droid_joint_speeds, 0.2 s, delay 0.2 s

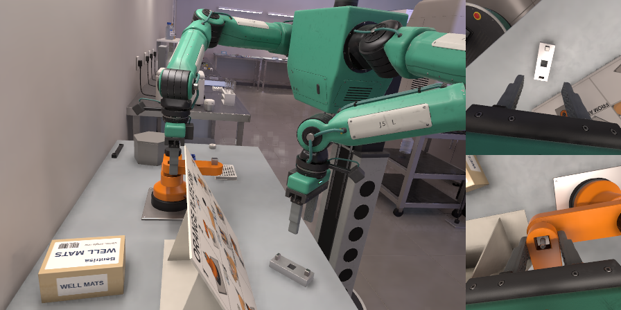R joints 93 -13 -117 61 -74 68 79, 592 181 189, 0 0 -100, -15 -99 0, 45. L joints 37 89 -70 132 66 -67 -8, 336 413 141, 0 0 -100, 83 56 0, 61. Torso joints 762. Base. Camera 704 977 515, -30 -89 -34, -95 29 9

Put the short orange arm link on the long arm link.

[-0.02, -0.01, -0.01, -0.01, -0.01, -0.01, 0.00, 0.68, 0.00, 0.00, 0.00, 0.00, 0.00, 0.00, 0.00, 0.45, 0.000, 0.000, 0.000, 0.00]
